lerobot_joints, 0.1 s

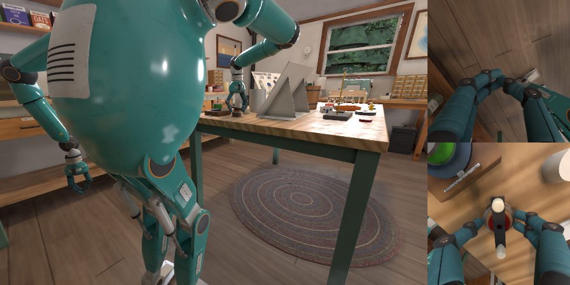R joints 91 43 -80 88 -97 78 -73, 510 -92 822, 2 -1 -100, 75 -66 2, 53, tips 0 -36 145, 12 34 147, -12 34 147. L joints -34 47 -25 85 -150 21 -21, -79 449 479, 1 0 -100, 81 -59 1, 0, tips 0 4 145, 12 -3 146, -12 -3 146. Torso joints 452. Base. Camera -418 -471 936, 83 47 -29, 49 -87 -2
{"right_j1.pos": 91.1, "right_j2.pos": 42.7, "right_j3.pos": -80.3, "right_j4.pos": 88.3, "right_j5.pos": -96.9, "right_j6.pos": 78.2, "right_j7.pos": -73.1, "right_grip.pos": 42, "right_thumb_x.pos": 0.0, "right_thumb_y.pos": -35.9, "right_thumb_z.pos": 145.2, "right_index_x.pos": 11.5, "right_index_y.pos": 34.3, "right_index_z.pos": 146.6, "right_middle_x.pos": -11.5, "right_middle_y.pos": 34.0, "right_middle_z.pos": 146.7, "left_j1.pos": -33.9, "left_j2.pos": 46.5, "left_j3.pos": -25.2, "left_j4.pos": 85.1, "left_j5.pos": -150.4, "left_j6.pos": 20.7, "left_j7.pos": -20.8, "left_grip.pos": 0, "left_thumb_x.pos": 0.0, "left_thumb_y.pos": 4.3, "left_thumb_z.pos": 144.6, "left_index_x.pos": 11.5, "left_index_y.pos": -2.6, "left_index_z.pos": 146.3, "left_middle_x.pos": -11.5, "left_middle_y.pos": -2.6, "left_middle_z.pos": 146.3, "t1.pos": 452.3, "forward.pos": 0.0, "left.pos": 0.0, "turn_left.pos": 0.0}

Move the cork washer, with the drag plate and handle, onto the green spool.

{"right_j1.pos": 91.1, "right_j2.pos": 42.8, "right_j3.pos": -80.2, "right_j4.pos": 88.3, "right_j5.pos": -96.9, "right_j6.pos": 78.2, "right_j7.pos": -73.1, "right_grip.pos": 34, "right_thumb_x.pos": 0.0, "right_thumb_y.pos": -31.4, "right_thumb_z.pos": 145.2, "right_index_x.pos": 11.5, "right_index_y.pos": 29.8, "right_index_z.pos": 146.6, "right_middle_x.pos": -11.5, "right_middle_y.pos": 29.5, "right_middle_z.pos": 146.7, "left_j1.pos": -33.9, "left_j2.pos": 46.5, "left_j3.pos": -25.2, "left_j4.pos": 85.1, "left_j5.pos": -150.4, "left_j6.pos": 20.7, "left_j7.pos": -20.8, "left_grip.pos": 0, "left_thumb_x.pos": 0.0, "left_thumb_y.pos": -1.8, "left_thumb_z.pos": 141.7, "left_index_x.pos": 11.5, "left_index_y.pos": 2.7, "left_index_z.pos": 144.0, "left_middle_x.pos": -11.5, "left_middle_y.pos": 2.7, "left_middle_z.pos": 144.0, "t1.pos": 452.3, "forward.pos": 0.0, "left.pos": 0.0, "turn_left.pos": 0.0}
